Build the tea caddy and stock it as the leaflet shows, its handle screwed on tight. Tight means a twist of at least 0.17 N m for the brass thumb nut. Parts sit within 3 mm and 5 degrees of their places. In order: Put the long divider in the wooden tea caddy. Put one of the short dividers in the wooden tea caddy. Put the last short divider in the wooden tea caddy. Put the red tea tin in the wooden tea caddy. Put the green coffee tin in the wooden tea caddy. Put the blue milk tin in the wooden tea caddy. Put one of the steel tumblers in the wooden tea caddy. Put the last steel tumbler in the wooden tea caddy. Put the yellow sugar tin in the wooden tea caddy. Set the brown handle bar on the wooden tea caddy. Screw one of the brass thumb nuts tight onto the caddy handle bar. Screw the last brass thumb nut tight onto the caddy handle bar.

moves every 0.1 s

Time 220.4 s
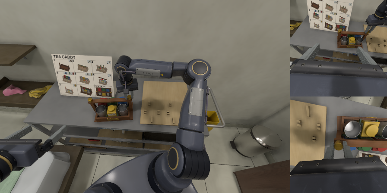C551 R476638360500600501402500481025e553579346 L416595293500553585600500500110e467549185

R500500499500532501500
R500500499500548500500
R500500499500552500500
R500500499500553500500e498489495
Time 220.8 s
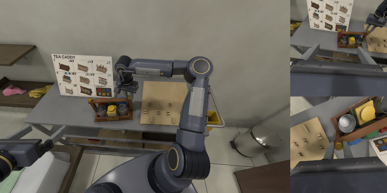C551 R476638360500600501408500539025e552574343 L416595293500553585600500500110e467549185

R500500499500554500500
R500500499500553501500
R500500498500552501500
R500500498500553500500
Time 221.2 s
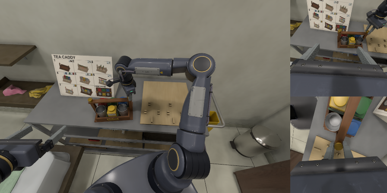C551 R476638360499600501454499589025e551569340 L416595293500553585600500500110e467549185

R500500498500553500500
R500500498500553500500
R500500498500552500500
R500500498500552500500e496491493
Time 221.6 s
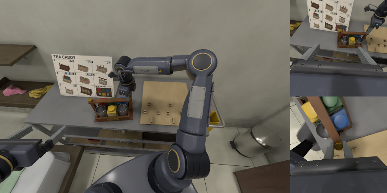C551 R476638360500600501538499592025e549563336 L416595293500553585600500500110e467549185

R500500498499554501500
R500500498499553501500
R500500498500553500500
R500500498500552500500
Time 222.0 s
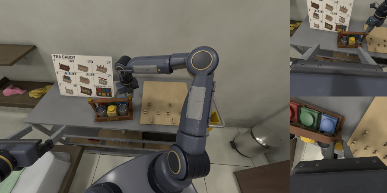C551 R476638360499600501589500546025e547559333 L416595293500553585600500500110e467549185

R500500498500552500500
R500500498500552500500
R500500498499553500500
R500500498499554500500
